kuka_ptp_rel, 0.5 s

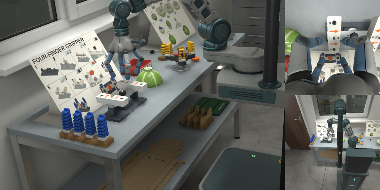R joints 2 -54 27 82 -3 69 11, 491 347 129, 1 4 -100, 72 69 3, 78, tips 0 -49 157, 49 0 158, 0 48 158, -49 0 158. Torso joints 459. Base. Camera -386 1677 706, 47 -79 -40, -87 -48 -9

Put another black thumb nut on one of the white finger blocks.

PTP_REL {A1 -6.37, A2 10.15, A3 -5.27, A4 6.91, A5 1.14, A6 -1.35, A7 -4.92}
GRIP(55.9)
SET_thumb({thumb_x 0.0, thumb_y 12.0, thumb_z 0.0})
SET_index({index_x -12.9, index_y 0.0, index_z -0.1})
SET_middle({middle_x 0.0, middle_y -11.9, middle_z -0.1})
SET_ring({ring_x 11.9, ring_y 0.0, ring_z -0.1})
SET_torso({t1 1.6})
